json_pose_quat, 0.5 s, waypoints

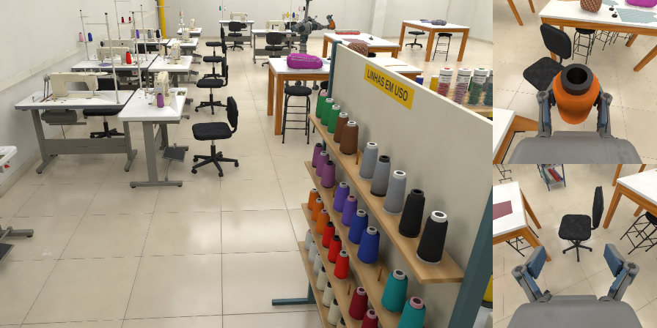R 480 -172 465, 78 45 -43, 50 -87 -1, 96. L 478 168 464, 78 -46 -43, -51 -86 0, 51. Base. Camera 4852 -5653 1119, -68 60 -43, 66 75 1
{"right": {"position": [0.480, -0.172, 0.465], "rotation": [0.140, -0.817, -0.215, -0.516], "gripper": 0.096}, "left": {"position": [0.478, 0.168, 0.464], "rotation": [0.140, 0.815, -0.222, 0.516], "gripper": 0.051}, "base": [0.000, 0.000, 0.000]}

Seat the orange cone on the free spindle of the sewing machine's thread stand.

{"right": {"position": [0.480, -0.171, 0.465], "rotation": [0.139, -0.817, -0.215, -0.516]}, "left": {"rotation": [0.141, 0.815, -0.222, 0.517], "gripper": 0.041}, "base": [0.009, -0.094, -0.084]}
